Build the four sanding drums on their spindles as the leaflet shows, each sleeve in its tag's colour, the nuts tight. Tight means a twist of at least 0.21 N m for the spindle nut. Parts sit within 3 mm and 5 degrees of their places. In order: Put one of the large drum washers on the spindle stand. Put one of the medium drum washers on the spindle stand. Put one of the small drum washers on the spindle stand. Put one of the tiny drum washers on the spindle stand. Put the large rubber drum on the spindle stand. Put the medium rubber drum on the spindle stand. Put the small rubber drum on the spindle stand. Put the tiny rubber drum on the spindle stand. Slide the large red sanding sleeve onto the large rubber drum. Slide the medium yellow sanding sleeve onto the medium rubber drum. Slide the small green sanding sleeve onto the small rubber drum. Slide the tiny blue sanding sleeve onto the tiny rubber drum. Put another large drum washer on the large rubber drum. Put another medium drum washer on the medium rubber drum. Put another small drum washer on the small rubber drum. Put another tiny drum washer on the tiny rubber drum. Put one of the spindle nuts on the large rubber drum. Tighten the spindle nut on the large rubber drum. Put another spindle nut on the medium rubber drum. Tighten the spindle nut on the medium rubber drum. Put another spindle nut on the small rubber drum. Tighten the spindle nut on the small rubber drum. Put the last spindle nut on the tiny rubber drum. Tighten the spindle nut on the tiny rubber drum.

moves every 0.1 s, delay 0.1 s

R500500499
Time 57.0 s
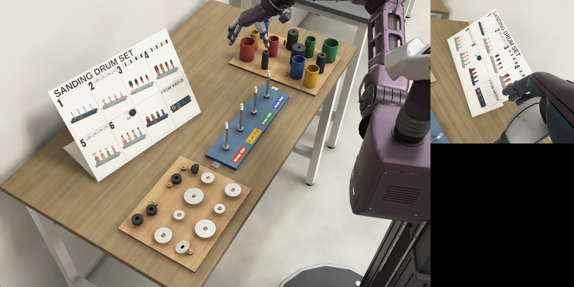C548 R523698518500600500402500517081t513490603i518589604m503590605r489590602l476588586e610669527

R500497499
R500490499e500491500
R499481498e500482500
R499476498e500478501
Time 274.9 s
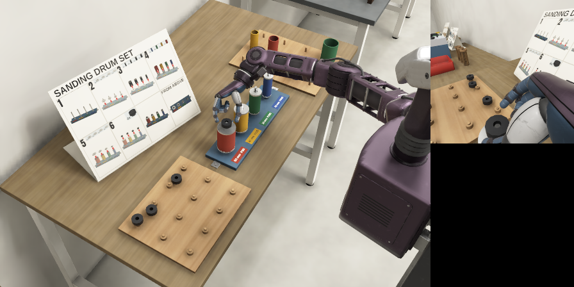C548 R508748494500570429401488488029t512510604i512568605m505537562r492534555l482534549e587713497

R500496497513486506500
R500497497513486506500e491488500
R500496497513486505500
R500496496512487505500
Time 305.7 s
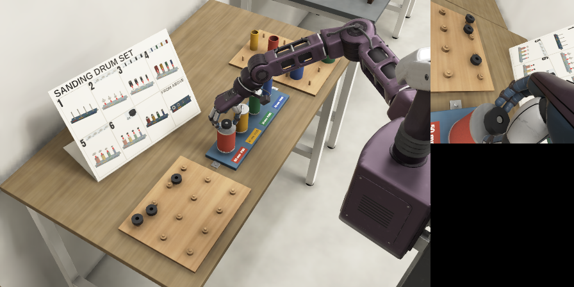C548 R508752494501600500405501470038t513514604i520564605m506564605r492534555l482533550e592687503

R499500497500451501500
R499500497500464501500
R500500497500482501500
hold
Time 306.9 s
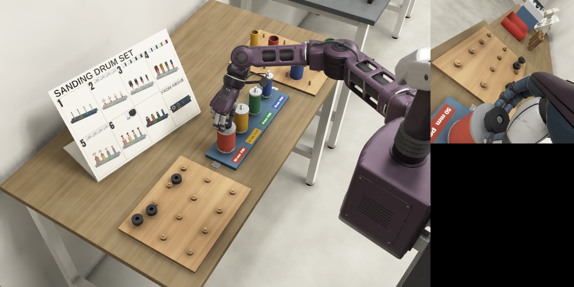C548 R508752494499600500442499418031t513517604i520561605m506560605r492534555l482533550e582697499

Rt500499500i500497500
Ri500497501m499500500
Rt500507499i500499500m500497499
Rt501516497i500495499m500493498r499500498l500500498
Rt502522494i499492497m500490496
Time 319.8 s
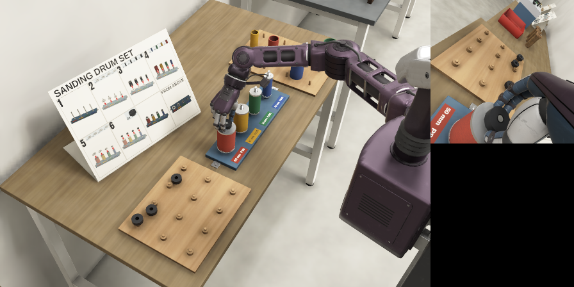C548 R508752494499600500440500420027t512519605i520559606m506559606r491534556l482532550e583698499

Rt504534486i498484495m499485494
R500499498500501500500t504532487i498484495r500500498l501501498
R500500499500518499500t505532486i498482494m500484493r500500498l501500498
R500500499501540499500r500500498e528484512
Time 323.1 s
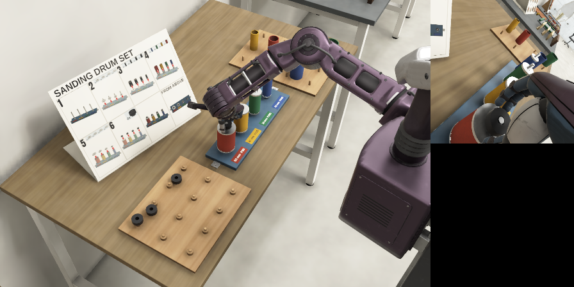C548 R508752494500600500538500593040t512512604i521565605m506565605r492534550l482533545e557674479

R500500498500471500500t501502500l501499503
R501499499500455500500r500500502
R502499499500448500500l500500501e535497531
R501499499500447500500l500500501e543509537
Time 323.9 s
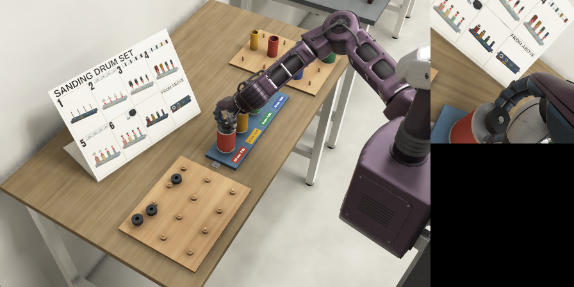C548 R508752494501600500429500570038t513514604i520565605m506565605r492534555l482533550e579675496

R500500499500476501500
hold
R499499499
hold
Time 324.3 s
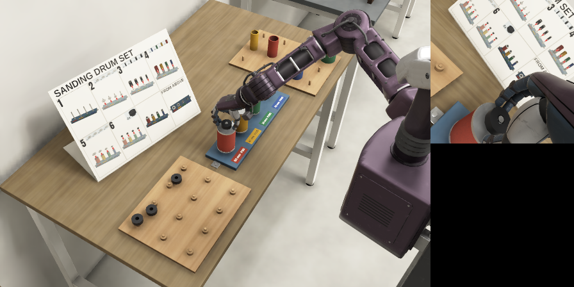C548 R508752494500600500411500545038t513514604i520565605m506565605r492534555l482533550e587677500

Rt500505500i499495500m499495500
Rt500512500i499488500m499488500
Rt500505500i500495500m500495500
Rt501511498i500496499m500496498r500500499l500500499
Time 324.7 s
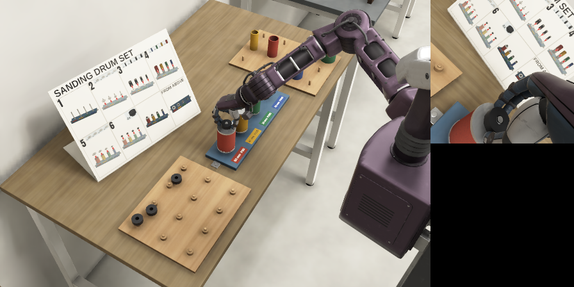C548 R508752494500600500411500545027t513518605i520558605m505558606r492534555l482533550e587677500

Rt502523492i499492497m500492495r500500498l500500498
Rt503533487i498486496m499487494
Ri498487496r500500498l501500498
R499499499500505500500t503532487i498484495m500485494r500500498l501501498
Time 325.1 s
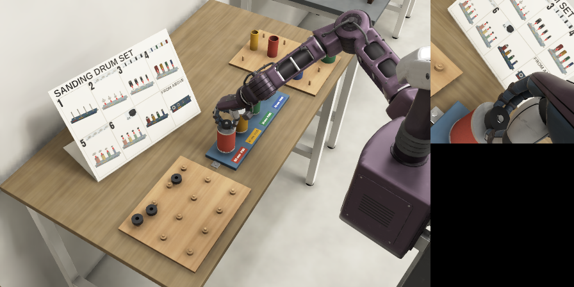C548 R508752494500600500411500545024t513521604i520558605m505558604r492534553l482533548e587677500

R499499499500510500500r500500498
R499499499500513500500r500500498l500500498
R499499499500514500500r500500498l500500498
R500499499500515500500
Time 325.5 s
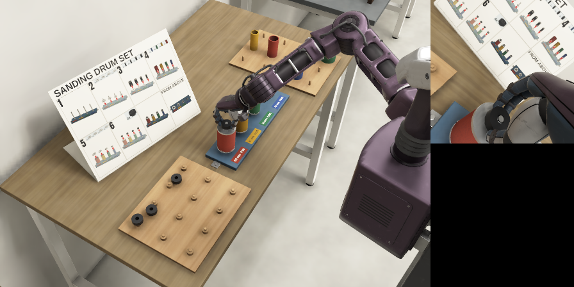C548 R508752494500600500418500557024t510521604i521557605m506558604r492534551l483533546e585678499

R500499499500515500500t507532486r499500498l500500498
R500499500501515500500
R500499500501514500500t511532486m498484494r500501498l500501499
R500499500500510500500
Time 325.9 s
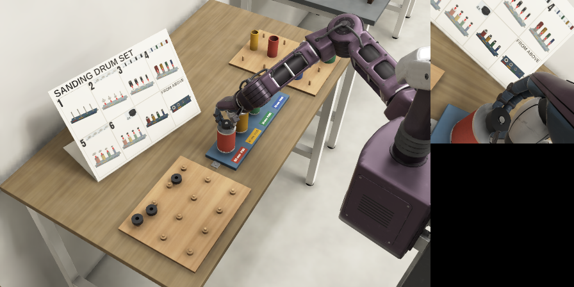C548 R508752493500600500431500572023t506522604i521556605m506558605r491534549l482533544e582679498

Rt514532486r500501499
hold
Rt516532486r499501499l500501499
hold
Rt510519495i498492498m500491497
Rt501502500i500499500m500499500r500499500l500499501
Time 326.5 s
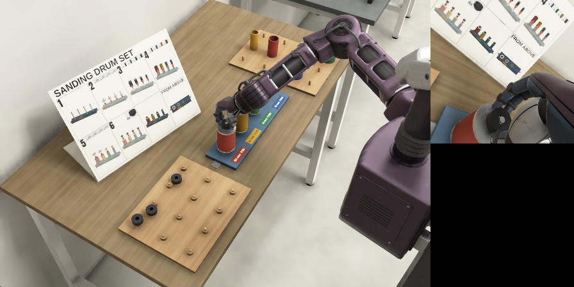C548 R508752493500600500435500576023t506521604i522556605m505558605r491536547l482535543e581679498

Rt500498500i500502500m500502500
R501500500t500497500i500504500m500504500
Rt502491500i500509500m500510500r500500501l500500501e499497499
Rt505489500i499511500m500508500r500501504
Rt506493500i498507500m500505500r500500504l501499504
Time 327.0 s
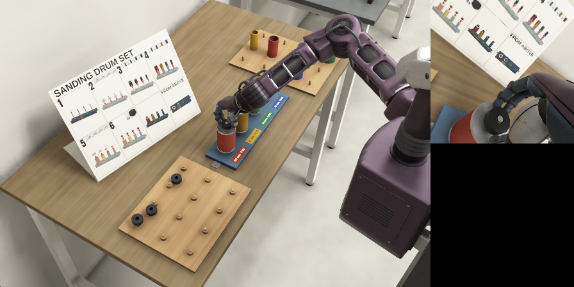C548 R508752494500600500436500576036t506515604i522562605m505565605r491534548l481534544e581679498

Rt505498500l500500503
Rl500499502
Rr500500502l500500501
Rl500500501
Rl501500501
Rr500500502l501500501
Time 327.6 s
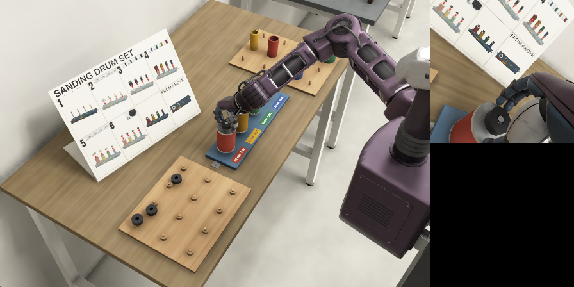C548 R508752494500600500436500576044t512511604i520567605m505567605r491535553l482533548e581678497

Rl500500501
Rl500500501
Rl500500501
Rr500499501
hold
R501499499
Rl501500501
hold
R500499498
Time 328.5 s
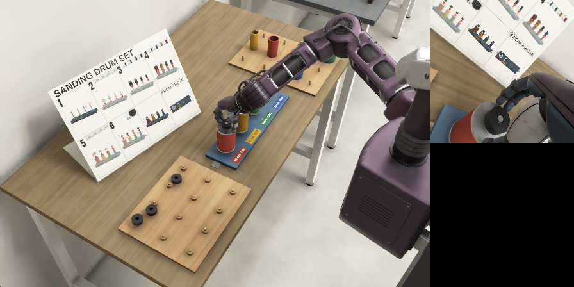C548 R508752494500600500436500576044t512511604i520567605m505567605r491533556l482533550e581678498

hold
R500499498501497500500t500503500i500497500m500497500
R500499499501480500500t501508500r500500499
R500499499500462500500t500503500r500501500e522496509
R500499499500467501500t501511499i499495500m500495499r500500499l500500499
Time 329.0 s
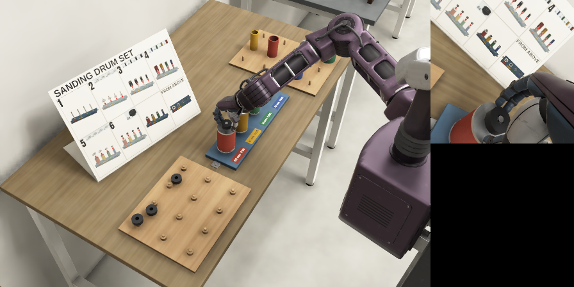C548 R508752494500600500423500564037t513515604i520565605m505565605r491533555l482533550e583678498

R500499499500484501500t500498500i500500501m501500500r500501500l500499500
Ri500501500r500499500
Rm500502501r500500501
hold
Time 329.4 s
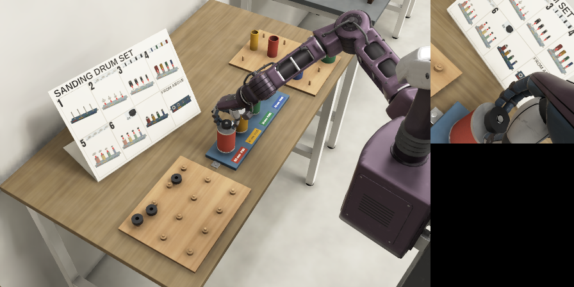C548 R508752494500600500411500546036t513515604i520564605m506564605r492534555l482532550e587677500

Rt500511500i500488500m500490500
Rt500507499i500497500m500497499r500500499
Rt500502500i500498500m500497500
Rt500503499i500497499m500498499
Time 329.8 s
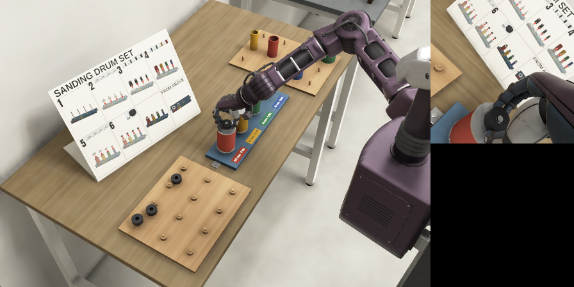C548 R508752494500600500411500546028t513519604i520559605m505560605r492534556l482532550e587677500

Rt501516496i499490498m500491498r500500498l500501499
Rt503528491i498484496m499485495r500500497l501500498
R500499499500502500500t504533487i498483495m499484494
R500499499500508500500r500500498l501500498
R500499499500512500500i498483495r500500498l500500498
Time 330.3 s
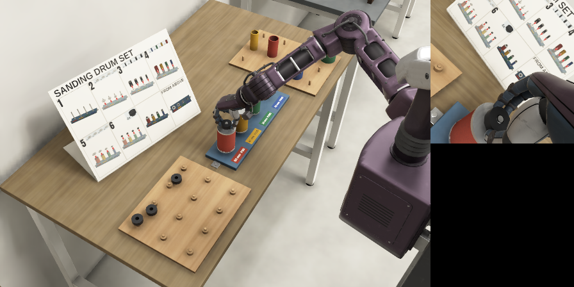C548 R508752494500600500412500547024t513520604i520557605m504557605r492533553l483533548e587677500

R500499499500514500500r500500498
R500499499500514500500m500485494r500500498l500500498
R500499499501515500500
R501500499501515500500t508532486r500500498l500501498e489499495
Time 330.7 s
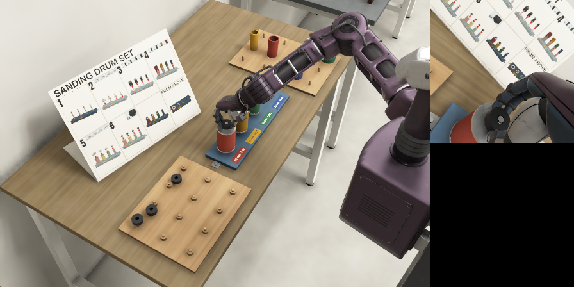C548 R508752494500600499421500562023t510521604i522556605m505557605r492533551l482533546e585678499

R501500499500514500500
R501499500500512500500
R501499500500507499500t512532487i496485494m499483493r500501499l500501499
hold
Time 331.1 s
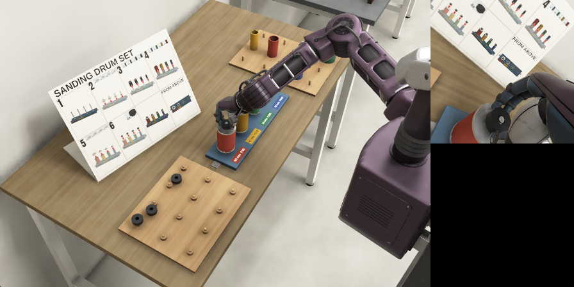C548 R508752493499600500434499575022t506522603i522555605m506558605r492533549l482534544e581678498

Rt515532486i495485494r500501499l500501499
R502499500500501500500
hold
Rt514527490i497487495m499486494r500501499
Rt506511498i499495499m500495498r500501500
Rt500499500i500501500m500501500r500500501
Rt500497500i500503500m500503500r500499501
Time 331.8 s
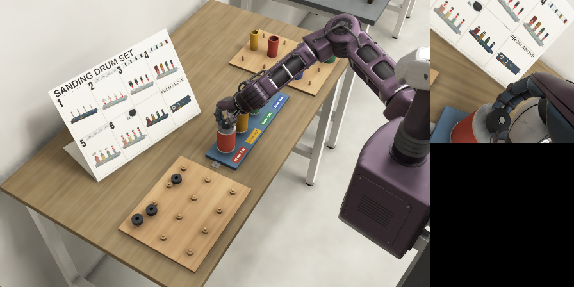C548 R508752493500600500435500576023t506521604i521555605m505558605r492535547l482535543e581678498

Rt500495500i500504500m500504500
Rt503489500i500510500m500510500r500499502l500500502
Rt505491501i499511500m500507500r500498503l500499503
Rt505495501i498507500m500504500r500500505
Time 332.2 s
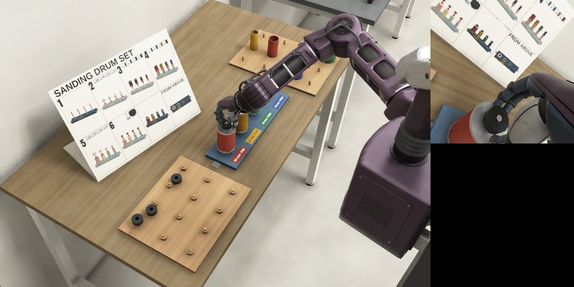C548 R508752494500600500436500577034t506516604i522561605m506563605r492534549l482535544e581678498

R499500498t504500501i499501500l501499504
Rt502501500i499499500r500501504
Rr500500502l500499503
Rt501500500
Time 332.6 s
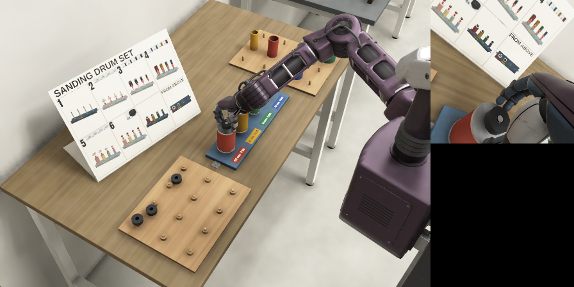C548 R508752494500600500436500577044t512511605i520568605m505567605r492534554l482533548e581678497

Rr500500501
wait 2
R500499499500486500500t500504500i500498500m500498500
R500499499500471500500t501515498i500493499m500493498r499500498l501500499
R501499499500463500500t500507499i500497500m500497499r499500500l501500500e521494508
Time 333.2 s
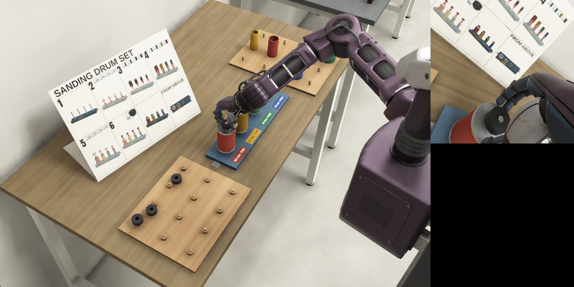C548 R508752494500600500432500573043t512512605i520567605m505567605r492534556l482533550e582678498

R501499499500465501500t501517496i499490499m500491498r500500498l501500499
R500498499501477501500t499494500i500502500m500502501r500500501l500500501e511499504
R499499499t499492501
R499499499500498500500t498490501m500505501
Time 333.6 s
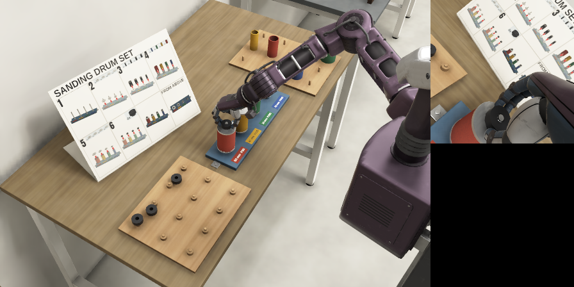C548 R508752494500600500407500537028t514520604i519561605m506561604r492534554l482533549e588677500

Rt499496501m500502501
Rt500500501
Rt500502500
hold
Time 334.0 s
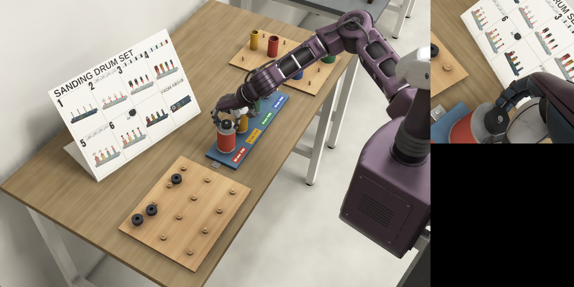C548 R508752494500600500406500535039t512513605i520565605m506565606r492534556l482533550e589677501

Rt500507499i500495500m500493499
Rt500512500i500489501m500488500
Ri500489501
Rt500499500i500495500m500497500
R500500499t501508498m499496498
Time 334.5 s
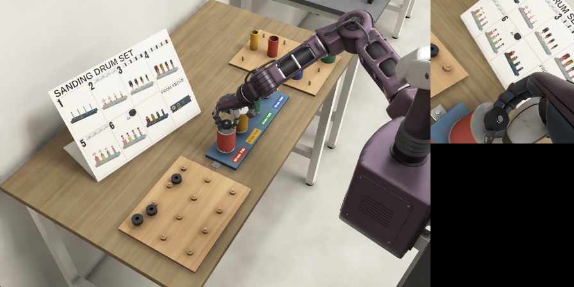C548 R508752494500600500406500535027t512519605i520558606m506558607r492534556l482533550e589677501

Rt502522493i498491497m499489495r500500498l500500498
Rt504535485i498485494m499484492l501500498
Rt504536484i498483494m499483492r500500497
R500499499500501500500t505536484i498482494m499481492l501501498
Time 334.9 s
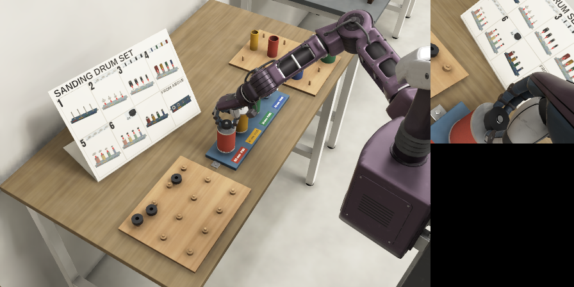C548 R508752494500600500406500535025t512520604i520557606m505557605r492534554l482533549e589677501

R500499498500506500500r500500498
R499499498500511500500t504528489i497485495m501486494r500500498l500500498
R499499498500514500500t504525491i497486496m502488495r500500498l500500498
R500499498500514500500t506529489i497484495m501486494r500500498
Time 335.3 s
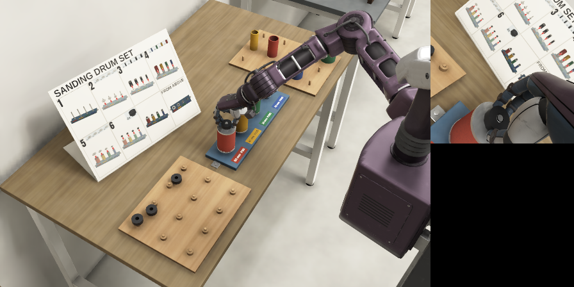C548 R508752494500600500409500542023t510521604i521557605m503556605r492534552l482533547e588678501

R500500499500514500500t508532486i497483494m500484493r500500498l500500498
R500500499501514500500t508536484i497482494m500482492r500500498
R500499499501515500500t509536484r500501498l500501498
R500499500500514500500m500481492
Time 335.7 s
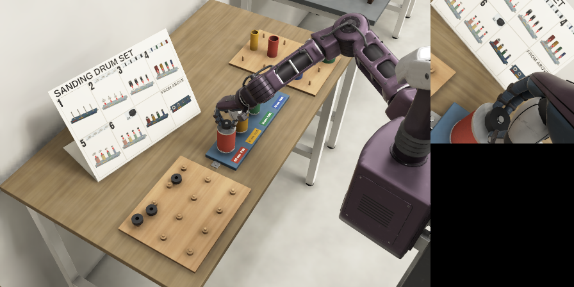C548 R508752494499600500419500558023t508521604i521556605m505557605r492533549l482533544e586679500

R501499500500509500500t512535484r500501499
hold
Rt514536484r500501499l500501500
hold
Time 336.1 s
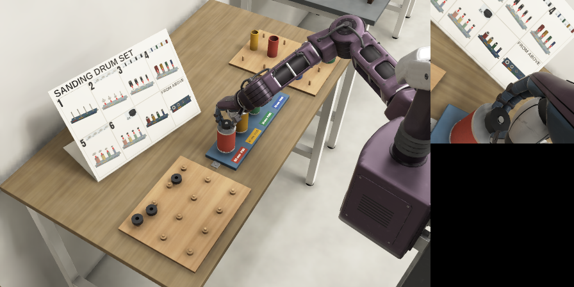C548 R508752494499600500427499568023t506521604i521555605m507557606r492534548l482534543e584680499

Rt515535484
Rt508519495i497491498m498490497
Rt499500500i500499500m500499500r500499500l500499500
Rt500498500i500502500m500502500
R501500499500501499500t500496500i500504500m501504500
Rt503490499i500510499m500510499r500500502l500500501
Rt505490500i499512499m499510499r500500503l501499503
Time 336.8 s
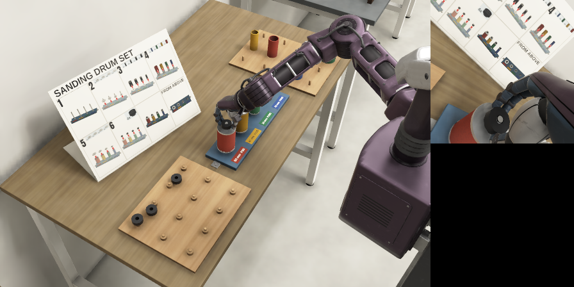C548 R508752494500600500427500569028t506519604i522559606m507560606r492534547l481534543e584680499

Rt505494500i498508499m498505499r500501504
Ri498502500r500500505l501499505
Rt502501500m499499500
Rr500499503
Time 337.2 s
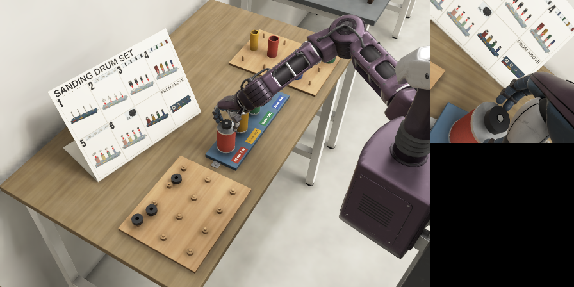C548 R508752494500600500427500569046t511510604i520569605m506568605r492535552l482533546e584680499

hold
Rr500500501l500500501
hold
R500499499500498500500
R500499499500485500500t501510500i500496500m500496500e508497503
R500499499500472500500t500503500i500497500m500497500
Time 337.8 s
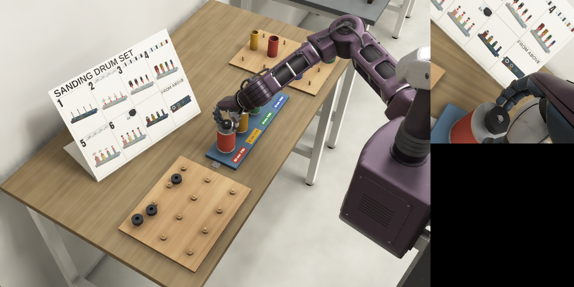C548 R508752494500600500427500568044t512511604i520567605m505568605r492534555l482533550e584680499

R501499499500464500500t501513499i499493500m500493499r500500499l500500499e516493505
R501500499500465500500t500498500i500500501m500499500r500500501l500500501
R499499499500477501500i500501500m500501500
R499499499t499494501l500500501
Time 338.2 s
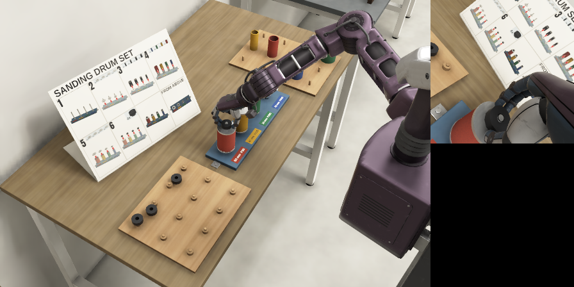C548 R508752494501600500405500531030t513519604i519562605m505562605r492534555l482533549e589677501

hold
R500499499500500500500t500499500
hold
hold
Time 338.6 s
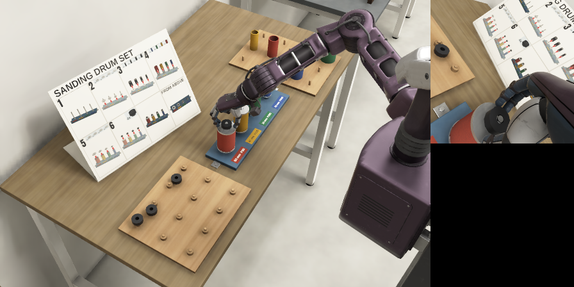C548 R508752494500600500403500523038t512514605i520564605m505565605r492534556l482533550e590677501

R500500498
Rt500512500i500489500m500489500
hold
Rt500505500i500494500m500494500
Rt501509498i499498499m500499499r500500499l500500499
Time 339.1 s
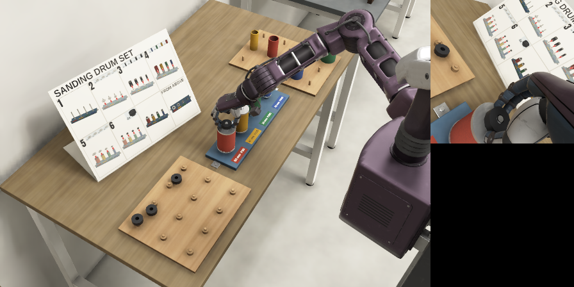C548 R508752494500600500403500523027t512519605i520559606m505558605r492534556l482533550e589677501

Rt503524492i498491497m499492496r500500497l500500498
Rt505536484i498484494m499486493
R500499499500503500500m499485493l501500498
R499499499500509500500t505536483i498480493m500482492r500500498l501501498
R499499499500513500500m500483493r500500498
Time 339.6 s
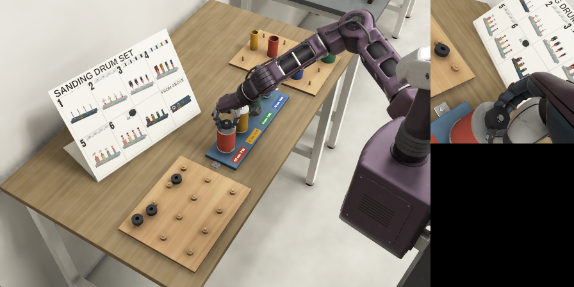C548 R508752494500600500403500523024t512522604i520558605m505558604r492534553l482533549e590677501

R499499499500514500500r500500498l500500498
R500499499501514500500i497482494r500500498l500500498
R500499499501514500500
R500499500500515500500t511536483m498482492r499500498l500500498
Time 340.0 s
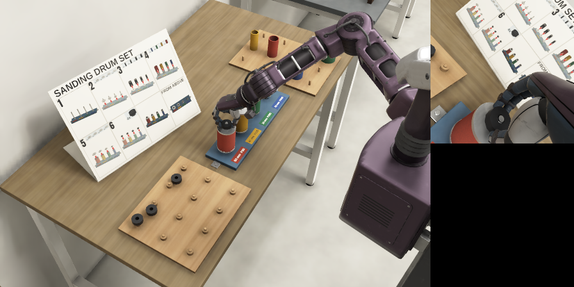C548 R508752493500600500409500541023t508522604i520557605m506558605r492534551l482534546e588679501

R500499500500515500500
R501499500500512500500t515536483m498481492r500501498l500500498
hold
hold
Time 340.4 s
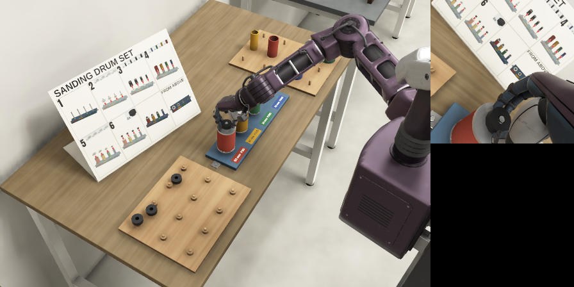C548 R508752493500600500418500557022t505522604i520556605m505558605r492534549l482534544e586680500

Rt517536482r500501499l500501499
hold
Rt514529489i498486496m500487495
Rt505510498i499495499m500495499
Rt499499500i500501500m500501500r500499501l500499501
Rt499497500i499503500m500503500
R500499499t500495500i499505500m500505500
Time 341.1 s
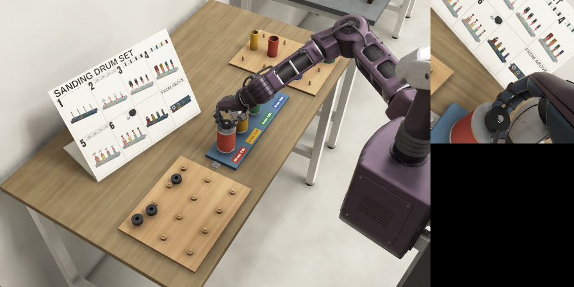C548 R508752494500600500419500559024t505521604i522557605m505558605r492535547l482535543e586680500

Rt504488500i499511500m500511500r500499502l500500501
Rt506490500i499511500m500507500r500499505l501499504
Rt506494500i499505500
Rt504499500m501500500
